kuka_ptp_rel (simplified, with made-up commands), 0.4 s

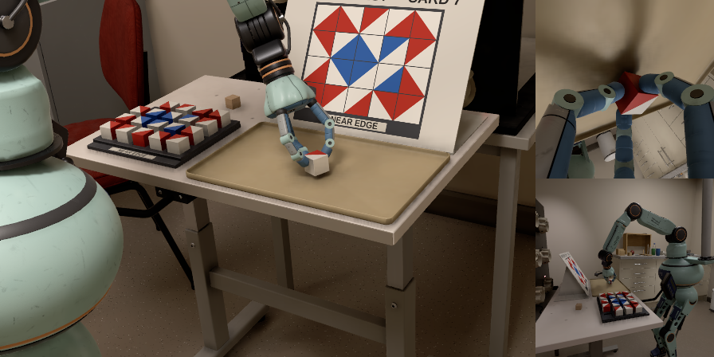R joints 4 56 91 -42 47 145, 457 -157 756, -22 -48 -85, -35 -77 53, 23, tips 0 -9 146, 22 12 146, -22 12 146. Torso joints 281. Base. Camera -538 -780 1312, 72 52 -45, 55 -83 -9

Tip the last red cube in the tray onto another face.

PTP_REL {A1 0.02, A2 0.82, A3 -0.27, A4 -0.61, A5 -0.52, A6 0.85}
GRIP(8.9)
